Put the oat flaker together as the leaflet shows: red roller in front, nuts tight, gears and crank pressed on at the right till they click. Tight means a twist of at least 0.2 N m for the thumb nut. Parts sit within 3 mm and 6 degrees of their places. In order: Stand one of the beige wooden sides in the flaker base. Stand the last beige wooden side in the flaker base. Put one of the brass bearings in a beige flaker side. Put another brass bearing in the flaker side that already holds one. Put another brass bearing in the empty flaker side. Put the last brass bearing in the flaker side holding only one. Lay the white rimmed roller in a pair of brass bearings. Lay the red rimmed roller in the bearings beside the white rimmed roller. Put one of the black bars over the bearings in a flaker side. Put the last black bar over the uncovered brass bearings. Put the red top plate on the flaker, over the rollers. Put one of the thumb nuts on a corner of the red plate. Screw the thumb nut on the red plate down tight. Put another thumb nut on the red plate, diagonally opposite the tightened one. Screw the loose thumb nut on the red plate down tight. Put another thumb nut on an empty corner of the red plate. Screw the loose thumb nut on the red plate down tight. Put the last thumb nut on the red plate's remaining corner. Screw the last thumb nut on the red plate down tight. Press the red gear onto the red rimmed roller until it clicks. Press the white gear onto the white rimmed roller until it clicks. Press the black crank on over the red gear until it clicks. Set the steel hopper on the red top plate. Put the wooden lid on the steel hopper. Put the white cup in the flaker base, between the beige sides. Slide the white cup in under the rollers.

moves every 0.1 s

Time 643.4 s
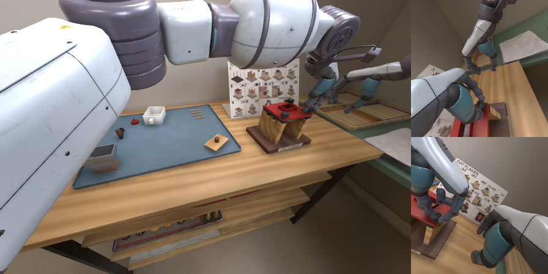C539 R632563377494599510478489597045t522525653i529590655m506591654e673540241 L598562370500600500424500435004t511459653i533425655m509444586e468509318

Lt500486498i502514497
Lt497495499i503505499
Lt496497499i503502499
Lt495499500i503500499
L500501500t499502500i501498499
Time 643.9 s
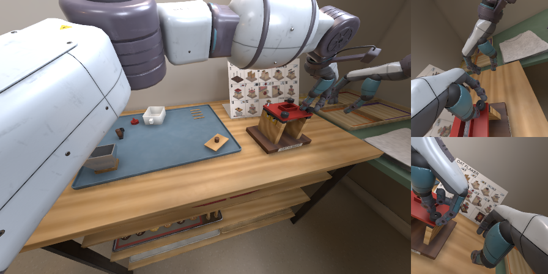C539 R632563377494599510478489597045t522525653i529590655m506591654e673540241 L598562370500600500424500435000t504456653i540428655m509444586e468509318

Lt505506500i495494500
Lt512509500i489492500
Lt515508500i486493500
Lt512504500i489498500
Lt507497499i495504499
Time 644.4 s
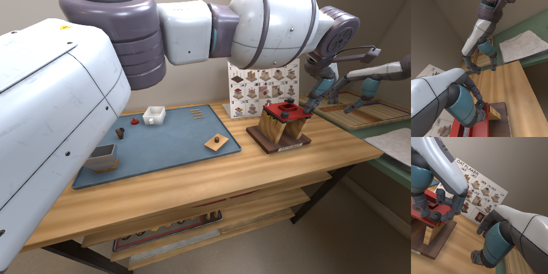C539 R632563377494599510478489597045t522525653i529590655m506591654e673540241 L598562370500600500424500435012t520465653i525420655m509444586e468509318

Lt503491498i499509498
Lt502489498i501512498
Lt499490498
Lt498490498i502511498
Lt497489498i503511497
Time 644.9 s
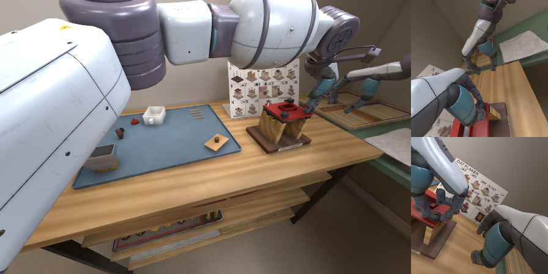C539 R632563377494599510478489597045t522525653i529590655m506591654e673540241 L598562370500600500424500435009t520462653i525422655m509444586e468509318

Lt497488498i505512497
Lt496487498i506513497
Lt496486498i505513497
Lt497486498i504514497
Lt499485498i502514497
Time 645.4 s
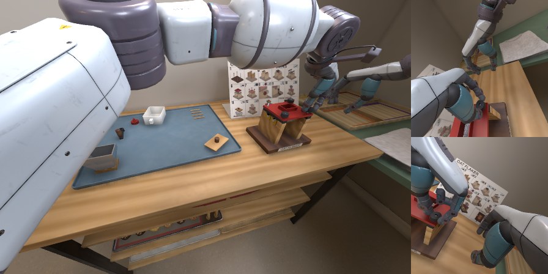C539 R632563377494599510478489597045t522525653i529590655m506591654e673540241 L598562370500600500424500435004t510459653i535426656m509444586e468509318

Lt500486498
Lt497496499i502504499
Lt495499499i503501499
Lt497500499i503499499
Lt502504499i498496499
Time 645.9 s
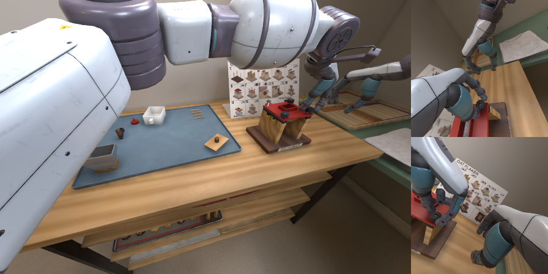C539 R632563377494599510478489597045t522525653i529590655m506591654e673540241 L598562370500600500424500435000t504457652i540428655m509444586e468509318

Lt509508500i491492500
Lt514509500i486492500
Lt513505500i487496500
L500500500t509499499i493501499
Lt505493499i498508499
